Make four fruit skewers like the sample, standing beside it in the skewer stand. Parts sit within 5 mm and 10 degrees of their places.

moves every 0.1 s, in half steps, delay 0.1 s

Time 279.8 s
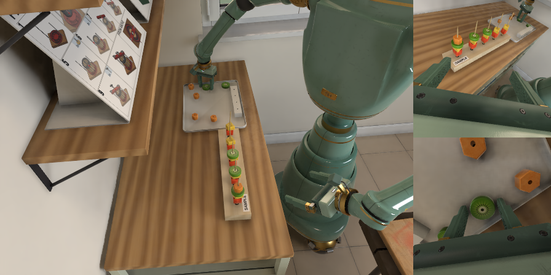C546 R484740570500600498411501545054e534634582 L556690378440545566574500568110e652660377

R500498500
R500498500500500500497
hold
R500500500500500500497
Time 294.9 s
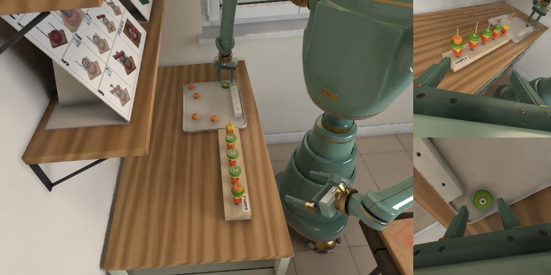C546 R510733572500600499404500526054e525607582 L556690378440545566574500568110e652660377

R498508500
R496518501
R496524501
R496526501
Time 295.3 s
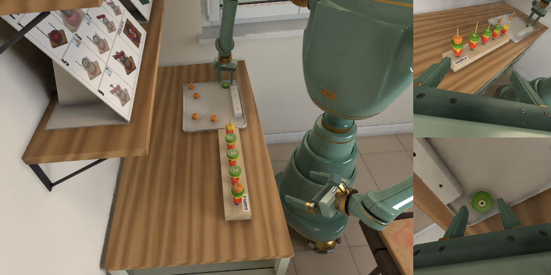C546 R510735572500600499404501527054e527610583 L556690378440545566574500568110e652660377

R498524499500498500500
R500520500
R500512500500500500500
R500504500
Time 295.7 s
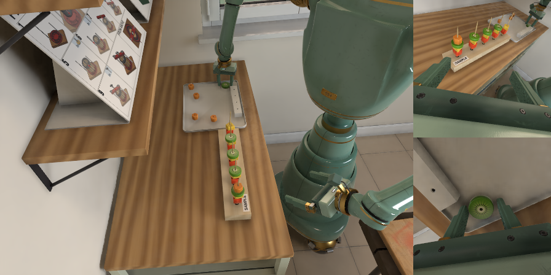C546 R510740572501600499403501526054e530616584 L556690378440545566574500568110e652660377

hold
R500498500500500500497
R500500500500500500509
R500500500500500500497
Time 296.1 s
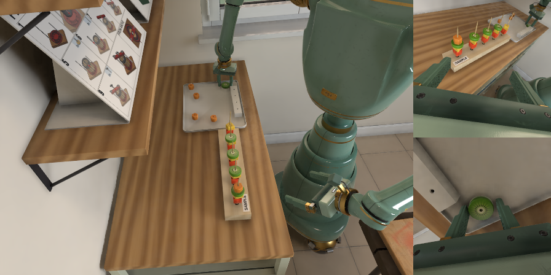C546 R509740572501600499403501526052e530617584 L556690378440545566574500568110e652660377

hold
R500498500500500500497
hold
R502500500500500500497
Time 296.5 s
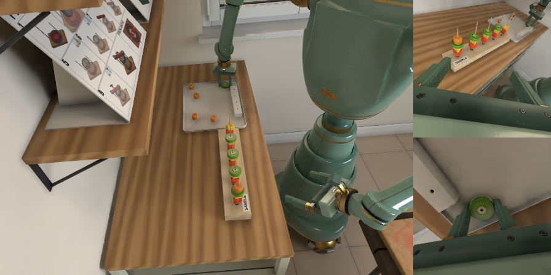C546 R509740572501600499403501526044e530617584 L556690378440545566574500568110e652660377

hold
hold
R500500502
R500500502500500500497
R500500502500500500496
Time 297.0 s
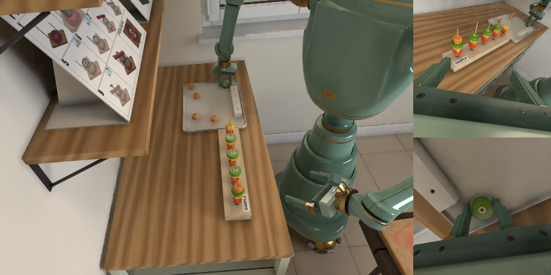C546 R509740572501600499403501526042e530617584 L556690378440545566574500568110e652660377

R500500500500500500509
R500500500500500500497
R500500500500500500509
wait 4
R500484500
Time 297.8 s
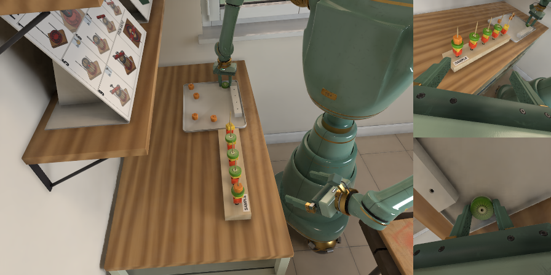C546 R509741572501600499403501526039e530617584 L556690378440545566574500568110e652660377

R498468499
R485464491500506500500
R469468483500512500500
R445472470500520500500
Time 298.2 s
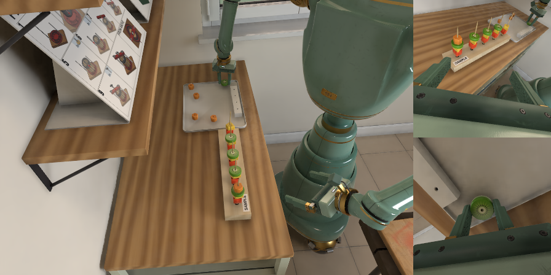C546 R508736571500600499404501528040e527612583 L556690378440545566574500568110e652660377

R434476459500526500500
R441472445500530500500
R458468432500532500500
R479466423500530500500
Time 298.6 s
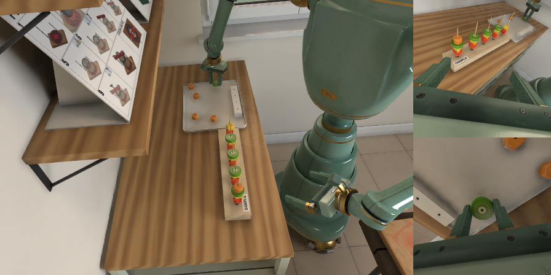C546 R496730562501600499411501545040e527612582 L556690378440545566574500568110e652660377

R496464417500528500500
R504464415500528500500
R506464414500528500500
R506462414500528500500
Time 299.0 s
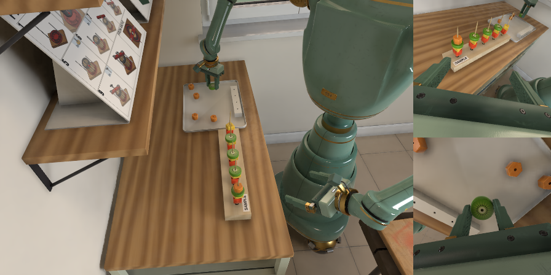C546 R493722545500600500423501563040e526614582 L556690378440545566574500568110e652660377

R503462413500530500500
R504462415500530500500
R506462416498528500500
R507458418498528500500
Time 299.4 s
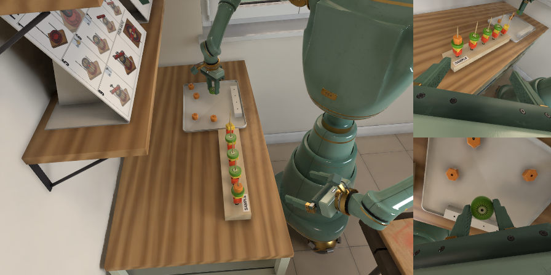C546 R494714526500600500438500579040e526622580 L556690378440545566574500568110e652660377

R509454420500528500500
R512454423500528500500
R515456426500528498500
R515456426500528498500
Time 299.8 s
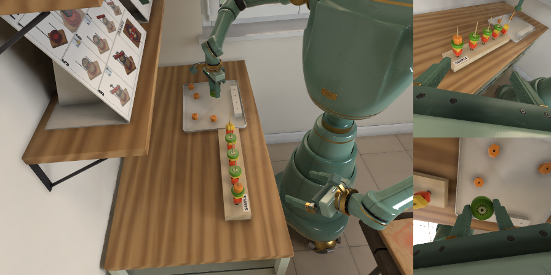C546 R496704509499600499456500590040e524632574 L556690378440545566574500568110e652660377

R516456422500530500500
R520466421500530500500
R522476421500528500500
R521488425500526500500
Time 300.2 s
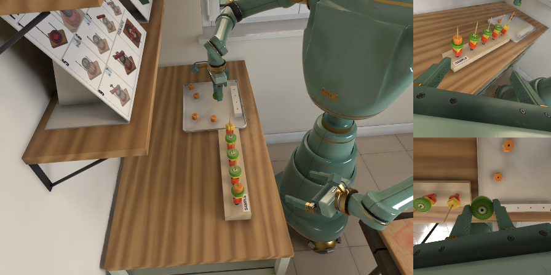C546 R500695492500600500476500597040e519639562 L556690378440545566574500568110e652660377

R518496432500524500500e489532437
R517500444498518499500
R513500460498512500500
R507498478
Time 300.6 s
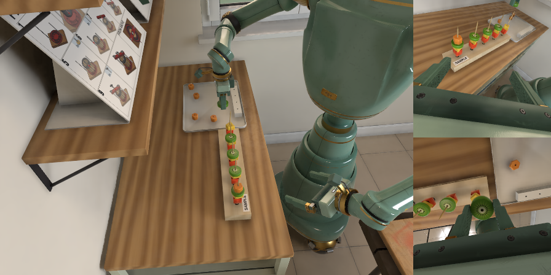C546 R504694477500600500493500600040e516645549 L556690378440545566574500568110e652660377

R502498493500502500500
hold
hold
hold
R502500500
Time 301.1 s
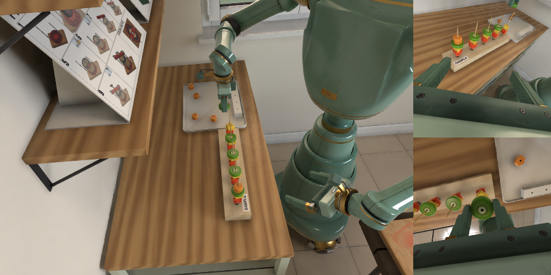C546 R504694475500600499496501600040e516646546 L556690378440545566574500568110e652660377

R506500499
R510500500500502500500
R512500499
R512500499
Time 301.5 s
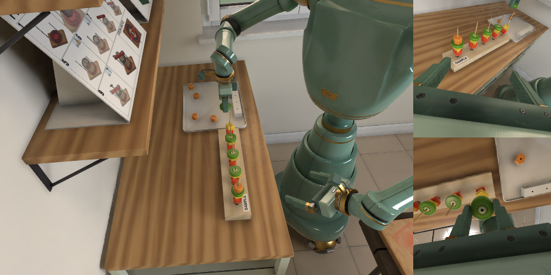C546 R506694474500600499497501600040e516646546 L556690378440545566574500568110e652660377

R512500497
R512502497
R512502499
R512502499
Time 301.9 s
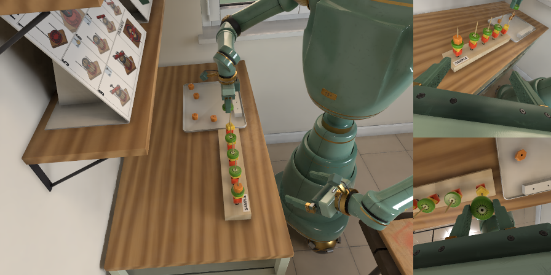C546 R508695474500600499497501600040e516646546 L556690378440545566574500568110e652660377

R510502500
R510504500
R508506500
R504506501
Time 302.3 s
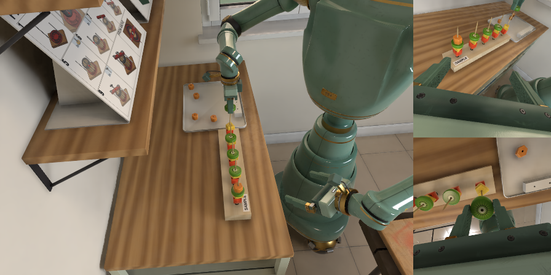C546 R510695474500600499497501600040e516647546 L556690378440545566574500568110e652660377

R500506500
R500508500
R502508500
R502506500
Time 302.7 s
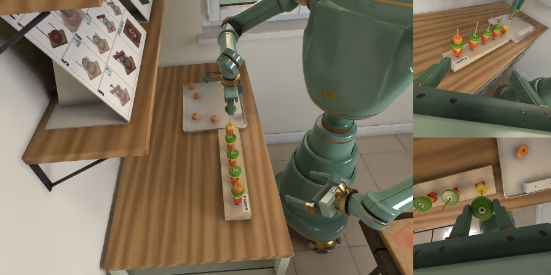C546 R511697474500600500497500600040e517648546 L556690378440545566574500568110e652660377

R500506500
R498508500
R500510500
R500510500
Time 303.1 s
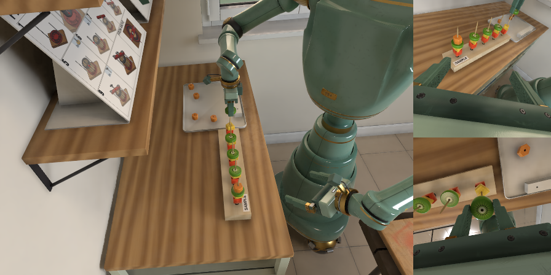C546 R510699473500600499497501600040e518649546 L556690378440545566574500568110e652660377

R500510500
R500510500
R500510498
R500510498
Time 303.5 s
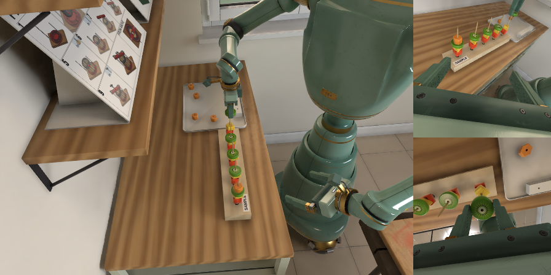C546 R510701473500600500497500600040e518650545 L556690378440545566574500568110e652660377

R498510499
R498510499
R498510499
R498510499
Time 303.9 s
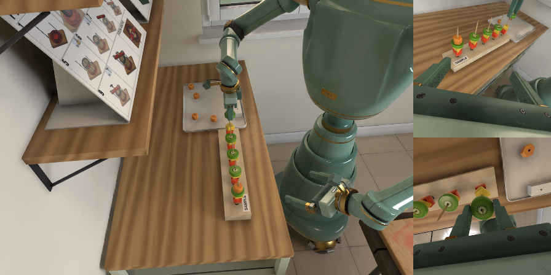C546 R510704473500600500497500600040e519651545 L556690378440545566574500568110e652660377

R498510499e507512496
R498510499
R500510498
R498508499
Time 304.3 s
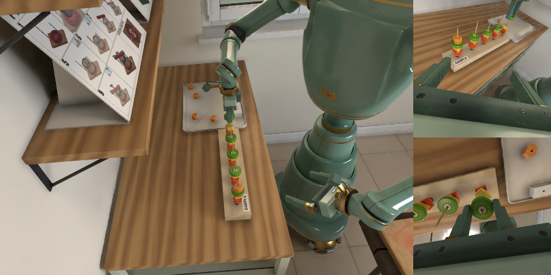C546 R509706472500600500497500600040e520653544 L556690378440545566574500568110e652660377

R498510499
R500510500
R502510500
R502510500
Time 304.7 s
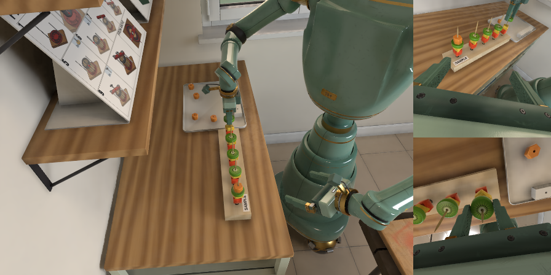C546 R509709472500600500497500600040e521654544 L556690378440545566574500568110e652660377

R500510500
R500510500
R500510500
R500510502
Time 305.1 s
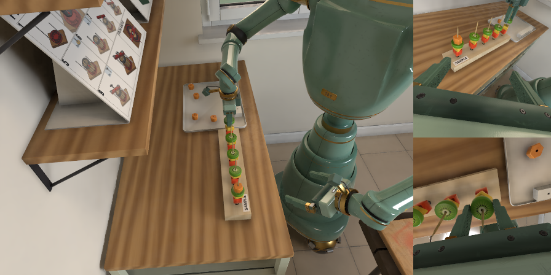C546 R509711472500600500497500600040e522655543 L556690378440545566574500568110e652660377

R500510502
R502510501
R500510500
R500508500
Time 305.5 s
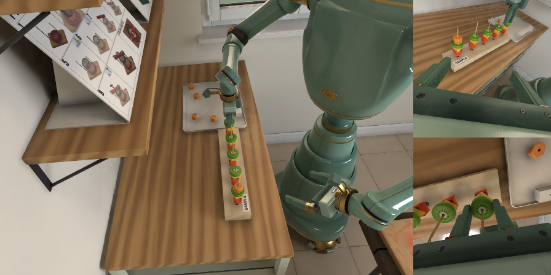C546 R509713472500600499497501600040e523656543 L556690378440545566574500568110e652660377

R500506502
R500506502
R500504502
R502504500
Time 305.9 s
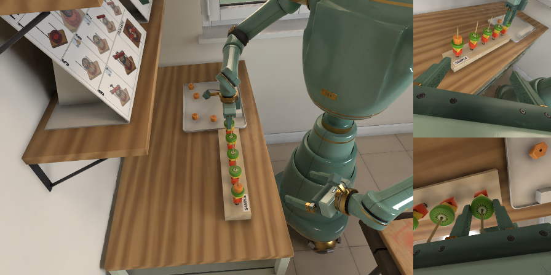C546 R509715472500600499497501600040e523657543 L556690378440545566574500568110e652660377

hold
hold
hold
R500498500500500500515
hold
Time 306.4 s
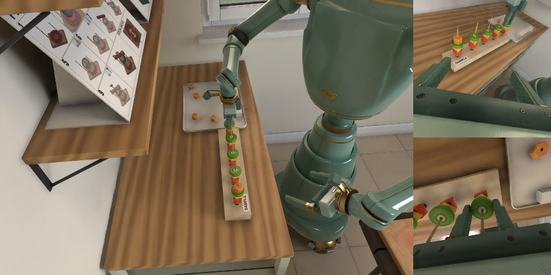C546 R509716472500600499497501600040e524657543 L556690378440545566574500568110e652660377

hold
hold
R500496502
R496484501
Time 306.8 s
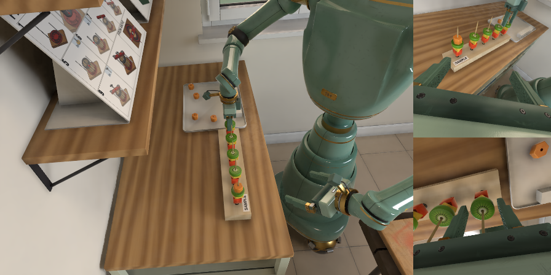C546 R509715472500600500497500600055e524657543 L556690378440545566574500568110e652660377

R490470500
R480466501
R469466499
R467472498
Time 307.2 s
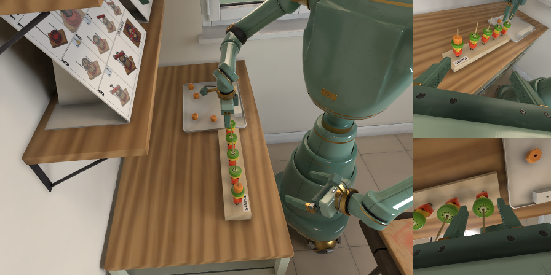C546 R506709472500600499497501600055e521654543 L556690378440545566574500568110e652660377

R471478499
R484488502
hold
hold
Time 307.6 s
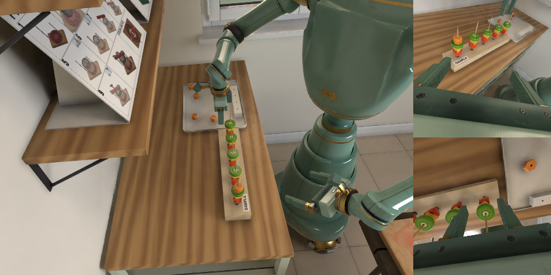C546 R501706472500600500497500600055e519652542 L556690378440545566574500568110e652660377

R491502513500494500497
R478502528500488500496
R464502544500484500500
R456504556500480500497e507488537
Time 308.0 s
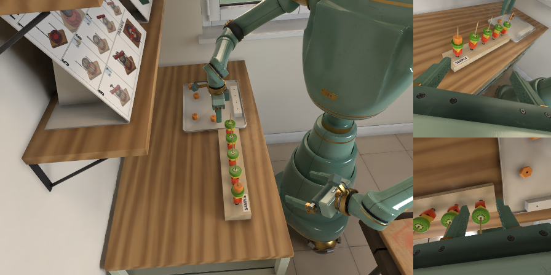C546 R497706476500600500491500600051e519651545 L556690378440545566574500568110e652660377

R458510570500476500500
R462516581500474500497
R469520590500474502500
R475522591500472502497
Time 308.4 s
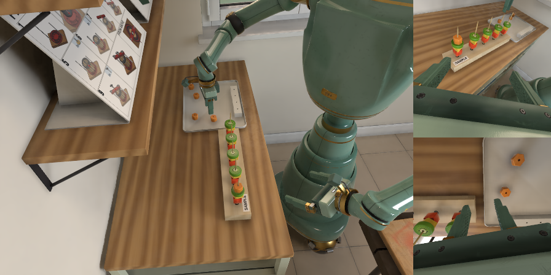C546 R488709492500600499473501596045e521647555 L556690378440545566574500568110e652660377

R477524590500472500500
R476526588500472500497
R475526591500472500500
R475524591500472500497
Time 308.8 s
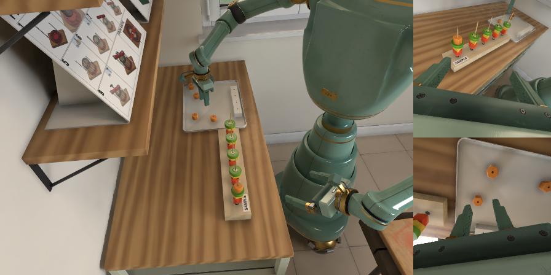C546 R483715511500600499454501589039e524641567 L556690378440545566574500568110e652660377

R477522590500472500500
R477522590500472502500
R475524591500474502500
R473524591500474500500e513492517
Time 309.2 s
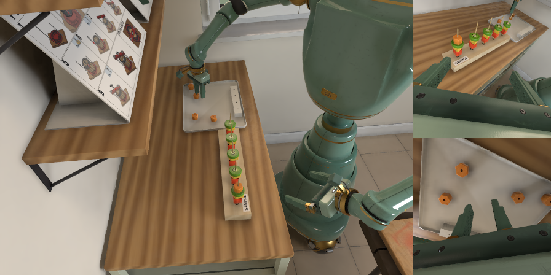C546 R478720531500600499437501577036e526635574 L556690378440545566574500568110e652660377

R471524592500472500500
R472526594500472500500
R471524592500472502500
R473524589502472501500
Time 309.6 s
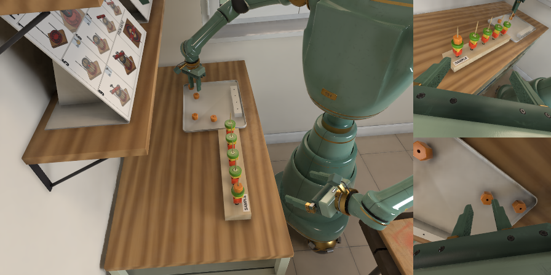C546 R471725551501600498422501563036e528634576 L556690378440545566574500568110e652660377

R475520580502474501500
R478518569500478500500
R481512556500482500500
R487508538502488501500
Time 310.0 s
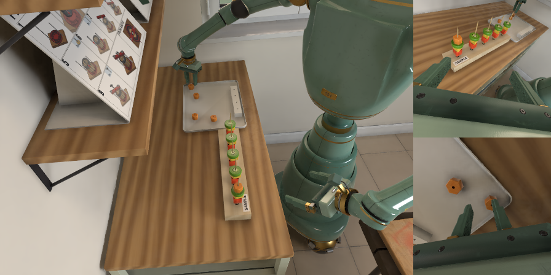C546 R466730567501600498412502548036e529639574 L556690378440545566574500568110e652660377

R493504520502492501500
hold
hold
hold
